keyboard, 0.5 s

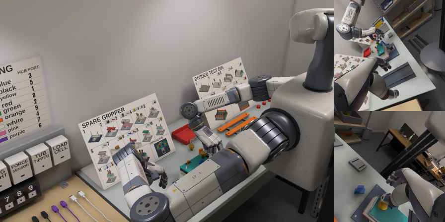R 193 930 1244, 6 100 -5, 81 -8 -58, 34, tips 25 24 124, 23 73 125, 7 73 125, -10 40 66, -22 40 59. L -43 890 986, 0 100 0, -66 0 -75, 67, tips 15 -6 124, 24 -88 126, 7 -88 126, -10 -40 66, -22 -39 59. Base. Camera 1059, 0 50 87, 100 0 0

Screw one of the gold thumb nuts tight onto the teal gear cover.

R> a18 w21 q14 z4 thumb -6 -5 0
